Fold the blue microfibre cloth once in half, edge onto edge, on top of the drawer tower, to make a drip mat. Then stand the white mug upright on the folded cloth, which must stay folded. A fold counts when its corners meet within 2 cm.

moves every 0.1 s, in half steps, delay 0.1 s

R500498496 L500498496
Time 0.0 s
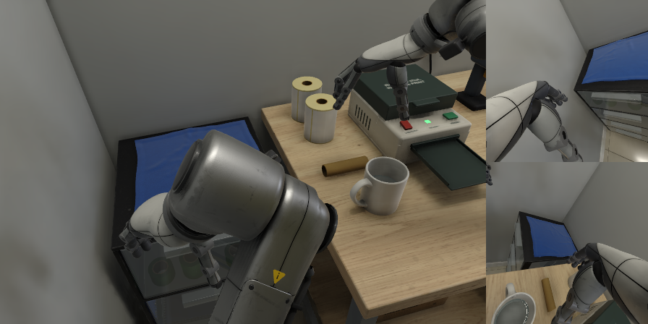C541 R554596388500600500415500553104t509490633i525612635m507613635r489613631e657556343 L470607317500600500585500447104t509510633i525388635m507387635r489387631e472604233

Li499500500m500502500
Li497500500m499521498r499511501
Li494500500m498547484r499545493
Li493500500m500559458r500564468
Lm501543454r501555443
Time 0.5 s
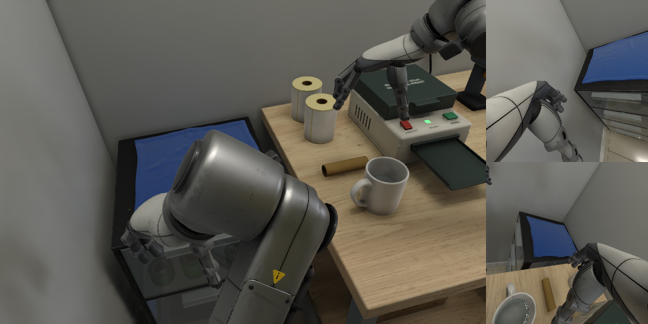C541 R554596388500600500415500553104t509490633i525612635m507613635r489613631e657556343 L470607317500600500585500447089t509510633i521388635m505422627r488416630e472604233

Li497500500m502519466r502526449
hold
Lm500501493r500500492
Lm500500495r500500497
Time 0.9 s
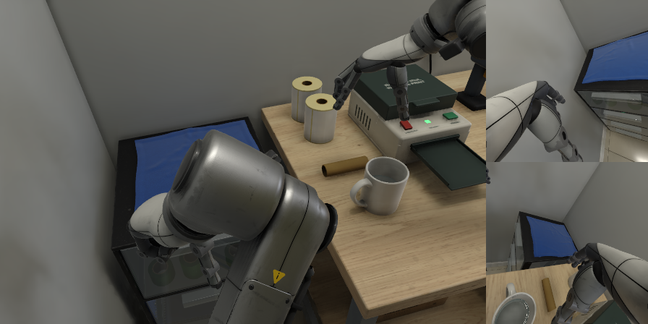C541 R554596388500600500415500553104t509490633i525612635m507613635r489613631e657556343 L470607317500600500585500447073t509510633i516388634m507453585r489457573e472604233

Ri499500500m500498500
Ri497500500m499479498r500489501
Ri494500500m498453484r499455493
Ri493500499m500441458r499436468
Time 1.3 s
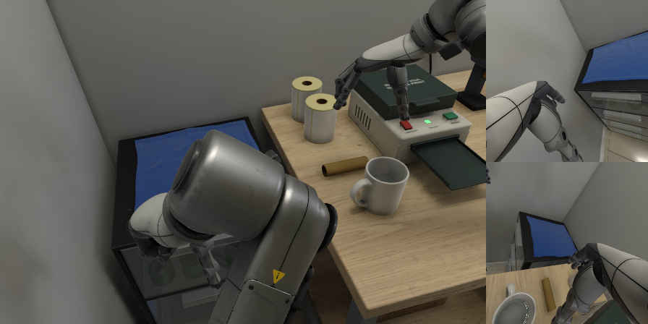C541 R554596388500600500415500553100t509490633i523612635m506600635r489607632e657556343 L470607317500600500585500447074t509510633i516388634m506453581r489457571e472604233

Rm501457454r500445443
Rm502481466r501474448
Rr501494475
Rm500499493r501499493
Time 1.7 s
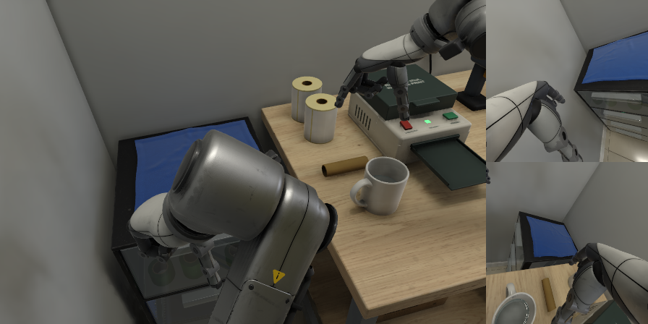C541 R554596388500600500415500553074t509490633i517612634m506547587r488543576e657556343 L470607317500600500585500447074t509510633i516388634m506453581r489457571e472604233

Rm500500495r501501497
hold
Rr500501498 L502500500500502500500
L503502506498510502500
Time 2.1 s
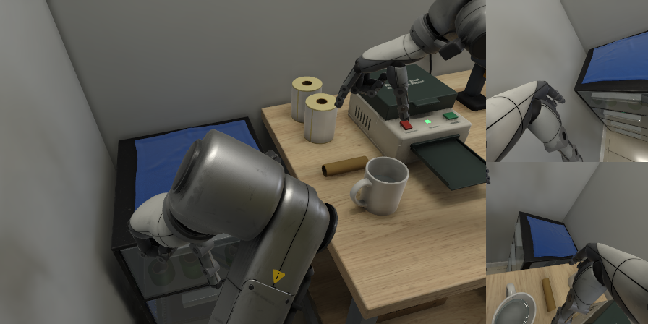C541 R554596388500600500415500553073t509490633i517612634m507547581r490544571e657556343 L471607318500600500585500447074t509510633i516388634m506453581r489457571e472604233

L505508513494522501500e497496506
L506514521490532503500e497494508
L509518529488544503500e495492512
L508520537485554505500e491490513
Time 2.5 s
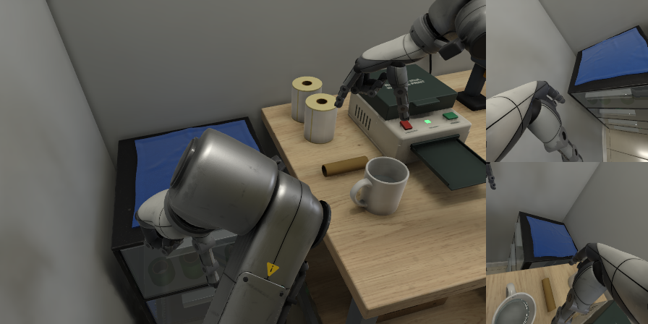C541 R554596388500600500415500553073t509490633i517612634m507547581r489543571e657556343 L471609321498600494574498433074t509510633i516388634m507453581r489457571e471603234

L510524543485564507500e491488513
L512526547487572507500e489486515
L511528551489580507500e487484515
L511528555495584510500e487484515
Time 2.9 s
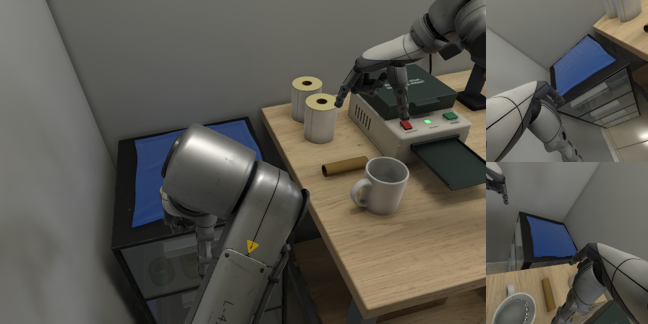C541 R554597388500600500415500553073t509490633i517612634m507547581r489543571e657556343 L473615331488598485535490407074t509510633i516388634m507453581r489457571e469601237

L510526559501586510500e486482517
L510524561505586511500e486482517
L508518565511586511500e488480519
L506512567519582514500e488480517
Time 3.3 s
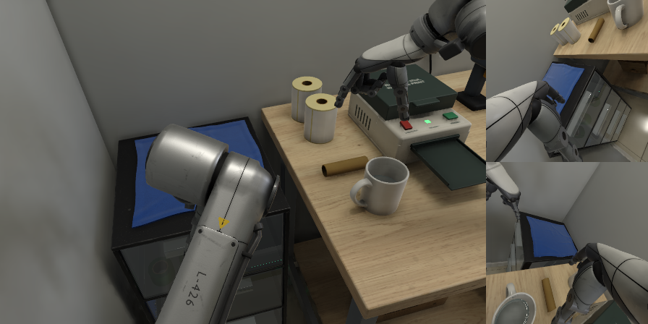C541 R554596388500600500415500553073t509490633i517612634m507547581r489543571e657556343 L474621344474596496476489404074t509510633i516388634m507453581r489457571e466597241

L502508566527576515500e487482515
L500502566531568515500e487482515
L496496564535560515500e489482515
L494490562537552516500e490480515
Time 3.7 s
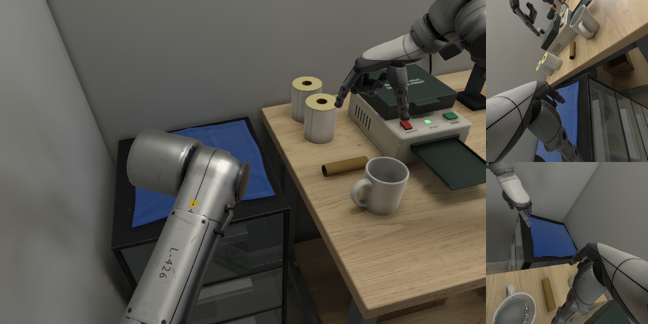C541 R554596388500600500415500553073t509490633i517612634m507547581r489543571e657556343 L474622360469591528431498428074t509510633i516388634m507453581r489457571e463592244

L491486555537544516500e492482515
L487482549535536515500e493484513
L486480543533528515500e495486514
L486480537529520515500e495486510
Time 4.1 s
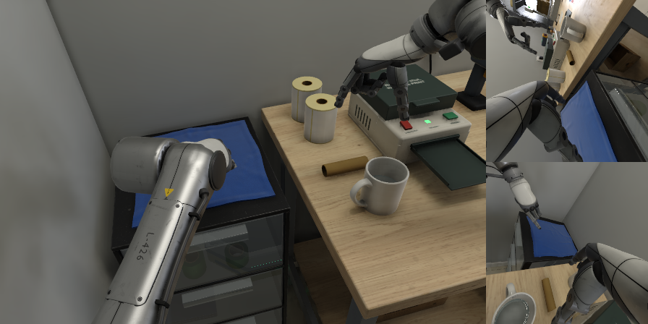C541 R554597388500600500415500553073t509490633i517612634m507547581r489543571e657556342 L472619373472577557412503452074t509510633i516388634m507453581r489457571e461588247

L487482527523514512500e497490510
L490488517517510508500
L495490510512506505500
hold
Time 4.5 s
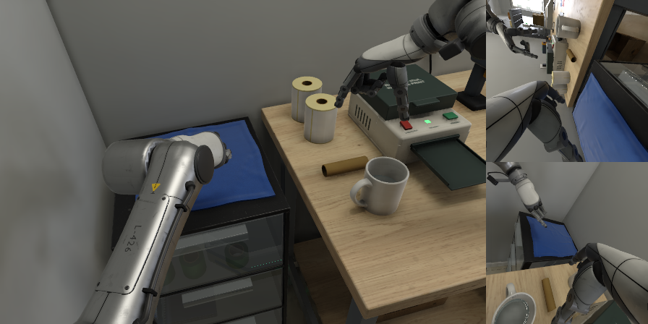C541 R554596388500600500415500553073t509490633i517612634m507547581r489543571e657556343 L469616380472565571408503461074t509510633i516388634m507453581r489457571e460586249

hold
L500498496
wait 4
L503496494
hold
hold
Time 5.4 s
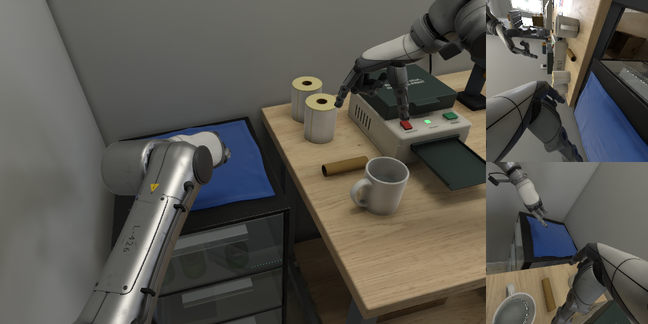C541 R554597388500600500415500553073t509490633i517612634m507547581r489543571e657556343 L469616380472564571408502461074t509510633i516388634m507453581r489457571e460586249

hold
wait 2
Le522512506
Le545526508
Le559530512
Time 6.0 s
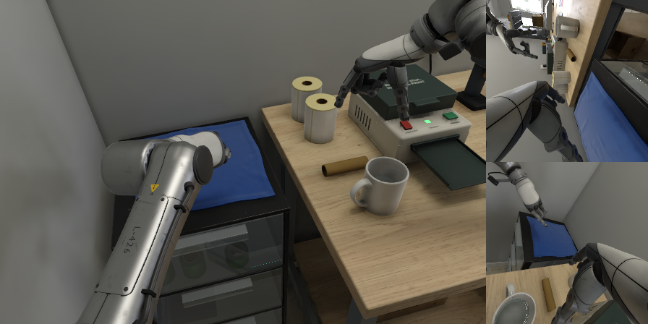C541 R554596388500600500415500553073t509490633i517612634m507547581r489543571e657556343 L469616380472564571408503461074t509510633i516388634m507453581r489457571e461587249

Le557526514
hold
hold
hold
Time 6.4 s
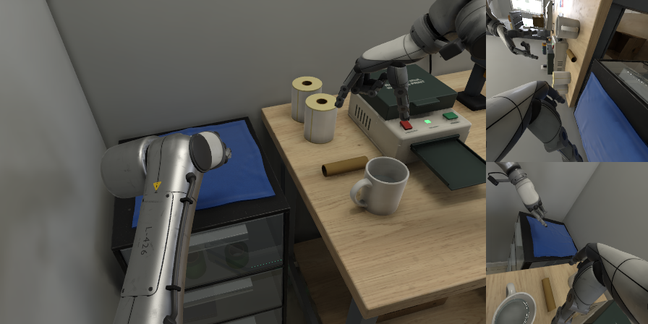C541 R554597388500600500415500553073t509490633i517612634m507547581r489543571e657556343 L470616379472565571408503462074t509510633i516388634m507453581r489457571e471593250

hold
hold
hold
R498498500t500502501i499498501 Lt500498501i500503501
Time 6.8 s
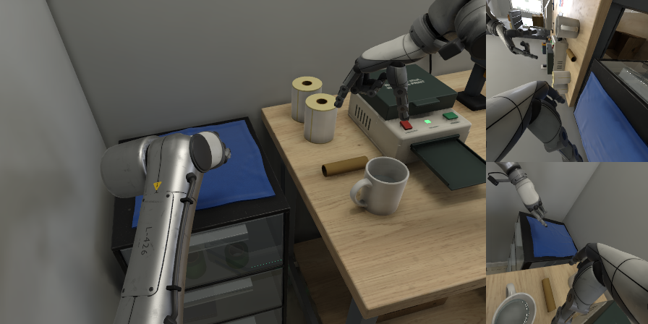C541 R554596388500600500415500553073t509490633i517612634m507547581r489543571e657556343 L469616379472564571408502461074t509510633i516388634m507453581r489457571e471593250

R477500512504494500500t501506501i499491502 Lt501494501i500508501
R451502527508488499500t501509501i499487502 Lt501491501i500511501
R426504539510482499500t502510500i500486500 L498498498t502490500i500511500
R413506548512480499500t501507500i500490499 Lt501493500i500510500
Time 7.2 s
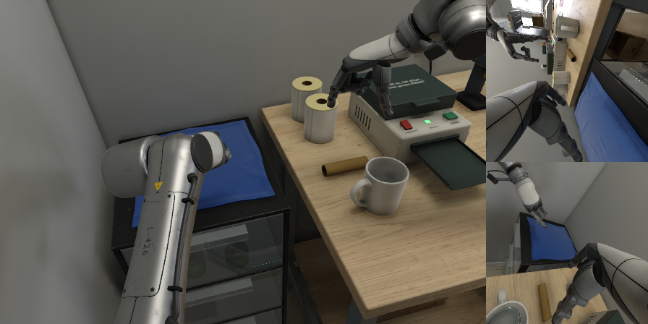C541 R545597394501600504411499546059t510498635i516599636m507547581r489543571e650556352 L469616379472564571408502461060t510502635i516399635m507453581r489457571e471593250

R407506551514478499500i500492500 Li500510500
R407506551514478499500t500502498i500492500 Lt501498498i500511500
R407506551516476500500t501506499i500490500 Lt501494500i500511500
R407506551516476502500t501509500i500489500 Lt502491500i500511500
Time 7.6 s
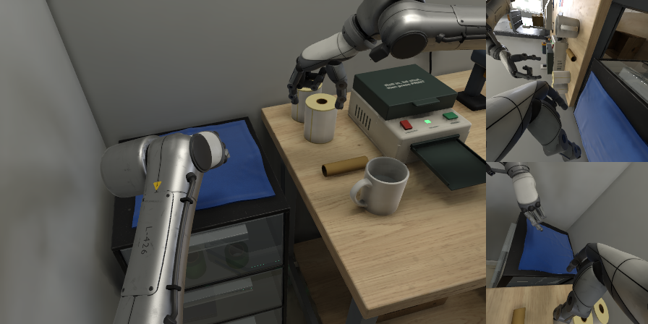C541 R528599404501599512406497533049t511503634i516590636m507547581r489543571e638555365 L469616380472564571408502461049t511497634i516411635m507453581r489457571e471593250

R405506551514476501500t501510500i500495500e411520552 Lt502490500i500505500
R405506551514478501500t502511501i500495500 Lt502489500i500505500
R405506551514478501500t502511500 Lt502490500
R405508551516476502500t500502500i501495499 Lt500499500i500504499
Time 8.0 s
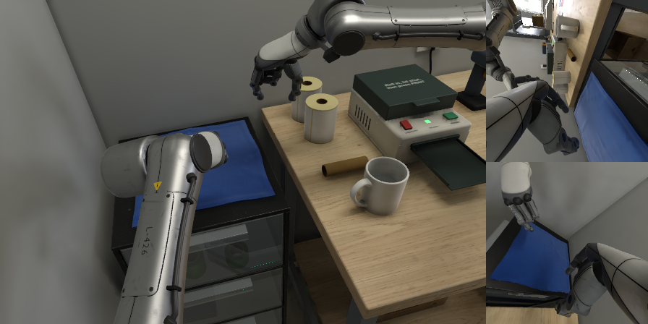C541 R505602417499597523401495515031t513517634i516581635m507547580r489543571e615558378 L469616379472564571408502461031t513483634i517420636m507453580r489457571e471593250

R405510551516476502500t500513498i502482497m500500497r500500498 Lt500487498i501517496m500500497r500499498
R405512551514478501500t500498500i500499500m500501500r501500500 Lt500501500i499500500m500499500r500500501
R407518551512480501500t500501500i499504501m500500501r500500501 Lt500498500i499496501r500500501
R409524549512482501500t500501500i499505501m500500501r500500501 Lt499501501i499491502m500500502
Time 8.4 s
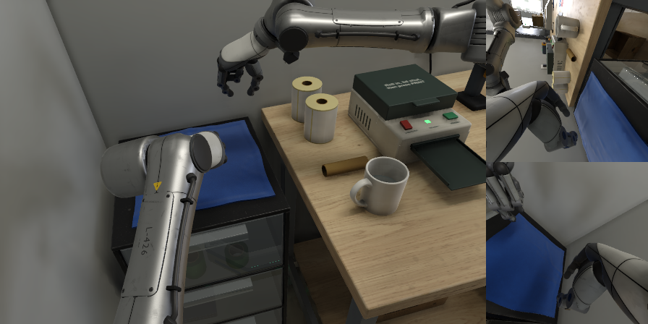C541 R485605429495595531400495498025t514520634i517576635m507547580r490543571e594561384 L469616379472564571408502461025t514480634i516424635m507453580r489457571e471593250

R409528549512482499500t500502500i499504500
R409528549512482499500
R411526548512482501500
R418526542512484501500
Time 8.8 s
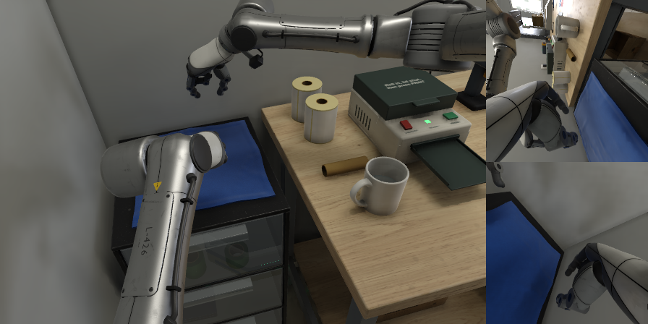C541 R466612441492593536401497485025t514522634i516580635m507547580r489543571e571563385 L469616379472564571408502461025t514478634i516421635m507453581r489457572e471593250

R432520536510488501500m500500501
R449514525508490501500
R471506511506494501500
R490502499
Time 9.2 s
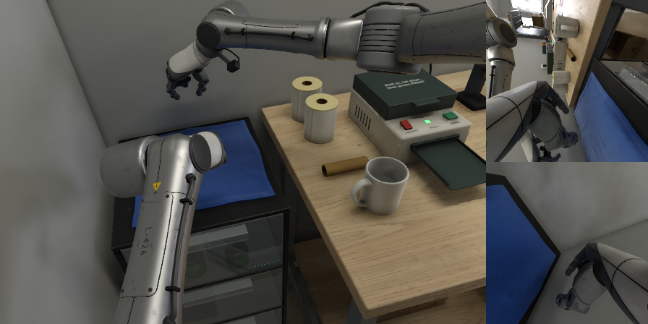C541 R454615447489591540403498478025t514522634i516580635m507547580r489543571e555562384 L469616379472564571408503461025t514478634i516421635m507453581r489457572e471593250

hold
hold
hold
hold
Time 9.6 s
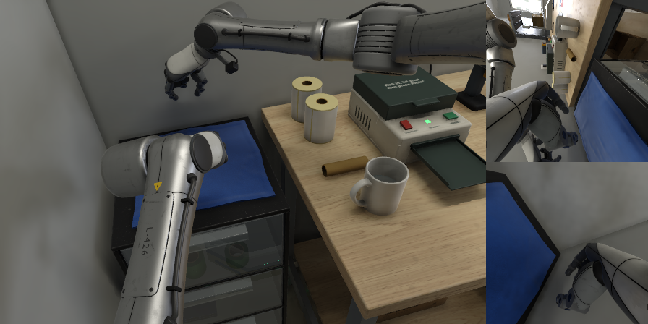C541 R455615447489591541403498478025t514522634i516580635m507547581r489543571e555562384 L469616379472564571408502461025t514478634i516421635m507453581r489457572e471593250

R501496494
R501494492
hold
hold
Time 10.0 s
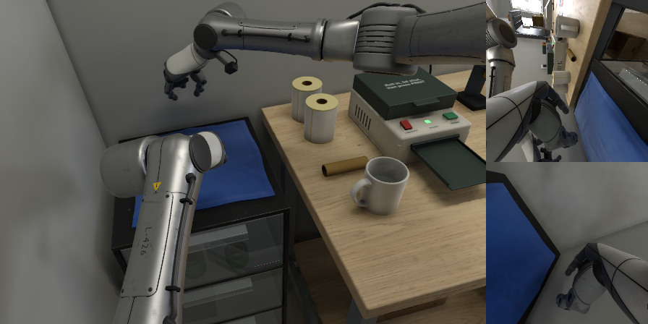C541 R454615447489591541403498478025t514522634i516580635m507547581r489543571e556562384 L469616379472565571408503461025t514478634i516421635m507453581r489457572e471593250

hold
hold
R500504496e490510497 L500504496e507506507
R500518496e490524497 L502520496e507522507
R503536494e490540497 L502538496e502536504
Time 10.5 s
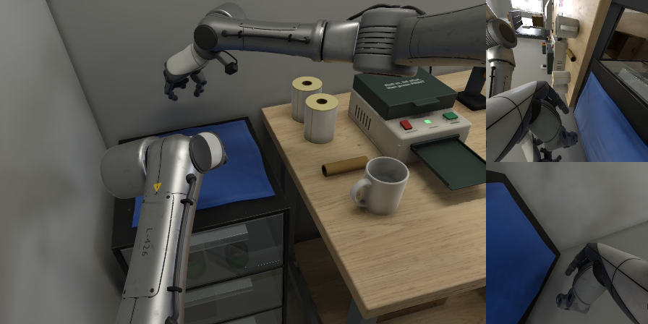C541 R454617447489591541403498478025t514522634i516580635m507547581r489543571e556565383 L469618379472564571408502461025t514478634i516421635m507453581r489457572e472595250

R500548496e490546497 L500548498e500540504
R500554496e488548497 L500552498e500542504
R500548496e488548497 L502548498e500542504
R502536496e492544499 L500538496e500540504
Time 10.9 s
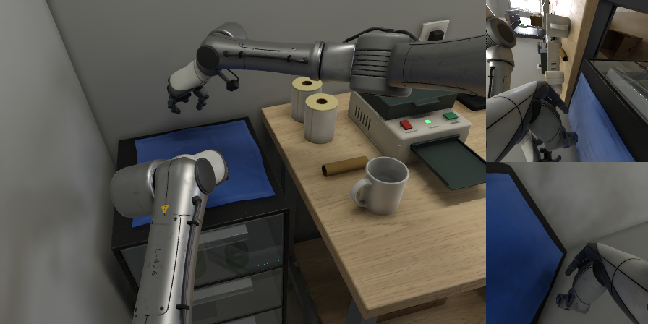C541 R454627447489591540403498478025t514522634i516580635m507547581r489543571e555572383 L469628380472565571408502461025t514478634i516421635m507453581r489457572e472603250

R502520496e494532501 L500522496e497532506
hold
hold
hold
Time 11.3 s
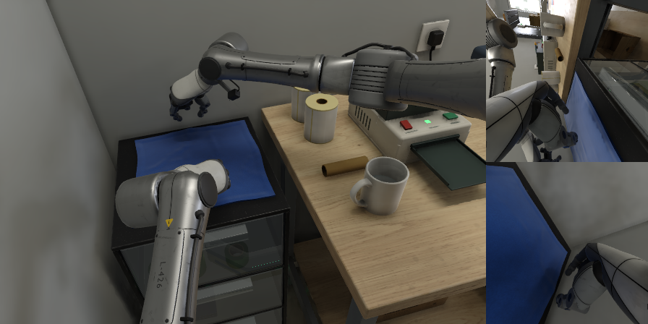C541 R454631447489591541403498478025t514522634i516580635m507547581r489543571e556579384 L469632380472564571408503461025t514478634i516421635m507453581r489457572e472610250

hold
hold
R500518498 L500516498e490492501
R498536500 L500534500e480488498
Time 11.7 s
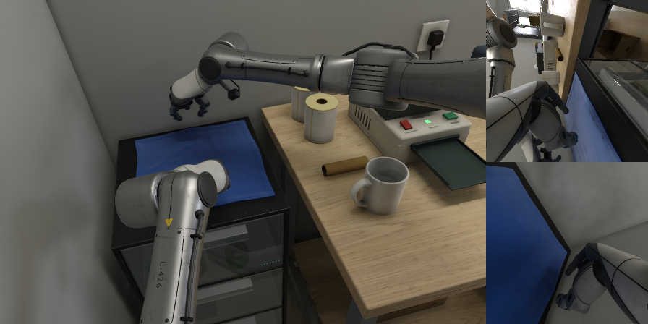C541 R454632447489591541403498478025t514522634i516580635m507547581r489543571e556579384 L469632380472564571408503461025t514478634i516421635m507453581r489457572e472610250

R496548500 L498548500e476486498
R496548500 L498550500e480486500
R498540498 L498540498e484488502
R502526498 L498528496e489488505
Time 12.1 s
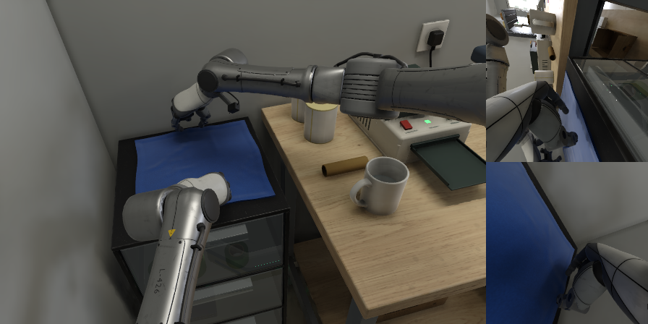C541 R453642447489591540403498478025t514522634i516580635m507547581r489543571e552582381 L469642380472564571408502461025t514478634i516421635m507453581r489457572e468608250

R502510496 L502514496e493492505
Le497494506
hold
R500496496
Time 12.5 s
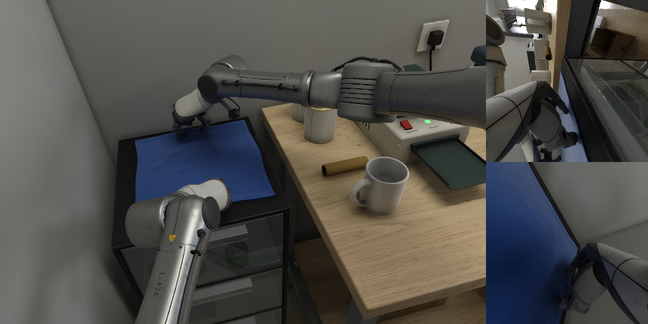C541 R454645448489591541403498478025t514522634i516580635m507547581r489543571e550583380 L469645380472564571408502461025t514478634i516421635m507453581r489457572e466607249

R500498496
R500500496 L500500498
R502502496 L500502496e491488505
L502502496e491488505
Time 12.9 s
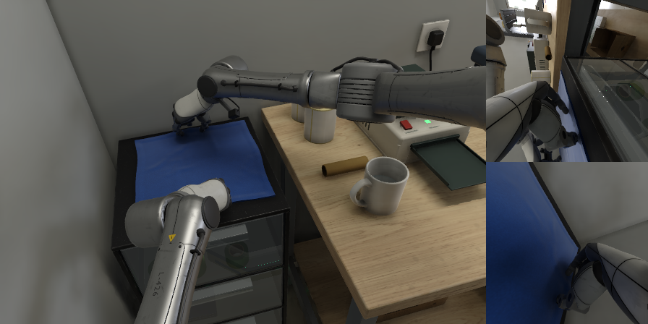C541 R453645448489591541403498478025t514522634i516580635m507547581r489543571e550583380 L469645380472565571408503461025t514478634i516421635m507453581r489457572e466607250

hold
hold
hold
R500502496t500499501 L500502496
R500504496t500500501 L500504496e491490505
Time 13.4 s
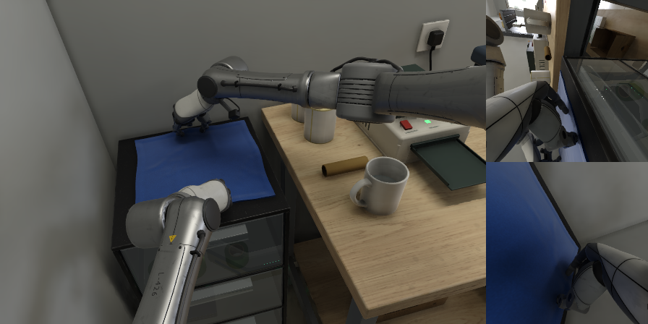C541 R454645448489591541403498478025t514522634i516580635m507547581r489543571e550583380 L469646380472564571408502461025t514478634i516421635m507453581r489457572e465606249

Rt500505500i501495500m500500498r500500499 L500504496e489490505
Rt500508498i501492499m500500496r500500497
Rt501507499i501494500
Rt500504500m500500496r500500497 L500502498
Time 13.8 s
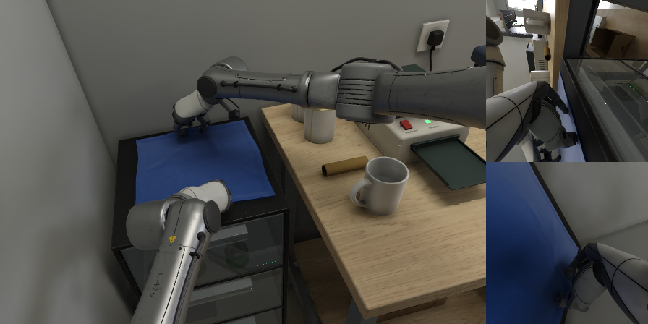C541 R454646448489591541403498478019t514525634i517575635m507547578r489543569e549583380 L469646380472564571408502461025t514478634i516420635m507453581r489457572e464605249

Ri500499500m500500497r500500497 Li501499500
R502504496t500504499i500496499r500501498 Lt501497500i501502500
Rt501518496i502483496 Lt501494500i500505500
Rt503532489i504470489m500501498r500501498 Lt501495500
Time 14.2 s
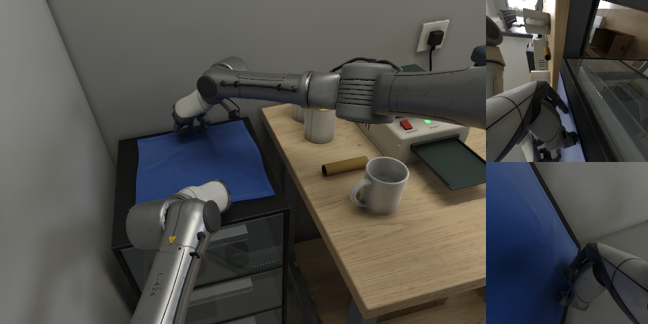C541 R454646448489591541403498478016t515528634i517573634m507547574r489544566e549583380 L469646380472564571408502461025t514478634i516420635m507453581r489457572e464605250

Rt504537484i506466484m500501497r500501497 Lt501495500i500506500
Rt503529486i505474487m500500497 Lt501495500i501506500
Rt503528487m500500497r500501497 Lt501495500i501506500
Rt503528486m500501497r500501497 Lt501495500i501507500
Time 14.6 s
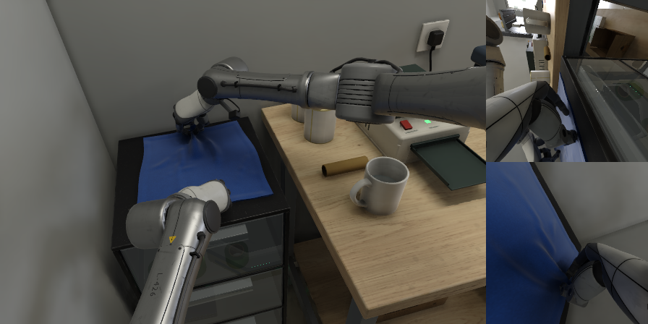C541 R454646448489591541403498478000t517542631i518560632m507547571r489545563e549583380 L469646380472564571408502461018t515474635i516426636m507453580r489457572e464605249

R500502496t503530486i505472486 Lt501494500i500507500
Rt503530485i505472485m500501498 Lt501494500i500507500
Rt503531485i505471485 Lt501494499i501508499
Rt504532484i506470484 Lt501493499i501508499
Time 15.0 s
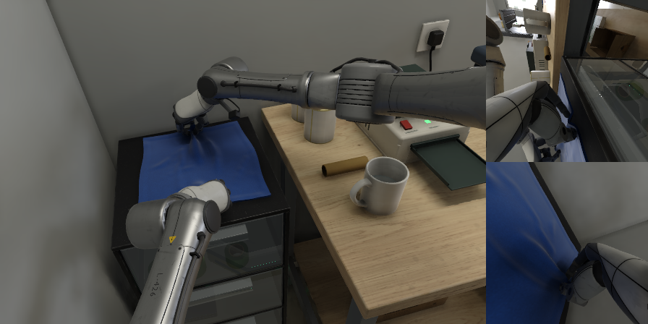C541 R454646448489591541403498478000t517542631i518560632m507549568r489546561e549583380 L469646380472564571408502461012t515470635i516431636m507453580r489457572e464605249

Rt504532483i506469483 Lt501493499i501508499
Rt504533483
Rt504533483i507469482 Lt501495500i501506500
Rt504534483r500501499 Lt501495500i501506500
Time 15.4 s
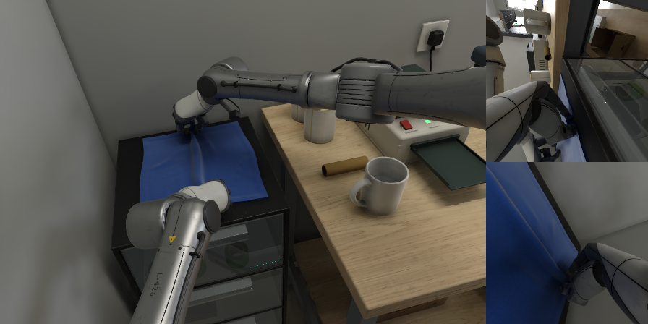C541 R454646448489591541403498478000t517542632i518559633m507549568r489546561e549583380 L469646380472564571408502461004t516466634i517438636m507453580r489457572e464605250

Rt504534482i507468482 Lt501495500i501507500
Rt504534482 Lt501494500i501508499
Rt504534482 Lt501493500i501509498
Rt504534482 Lt501492499
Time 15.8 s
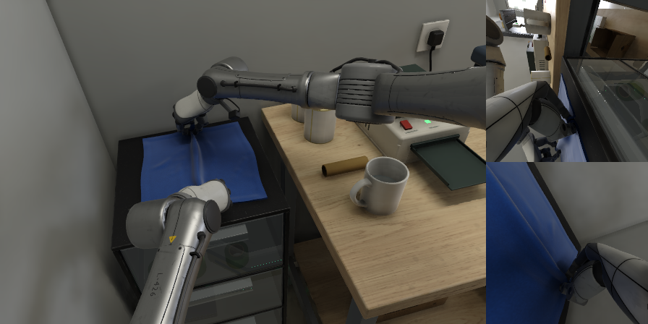C541 R454646448489591541403498478000t517542632i518559633m507549568r489547560e549583380 L469646380472564571408502461000t516463635i518442636m507453580r489457572e464605250

Rt504534482 Lt502489497i502510497m500500499r500500499
Rt504535482 Lt503473489i505526488m500500497r500500497
Rt504535482 Lt505459480i508539478m500500496
R500502496t504535482 L500504498500500500500t506455476i509543473r500500497
R500492496t504535482 L500496498506498501500t506456476m500500497r500500497
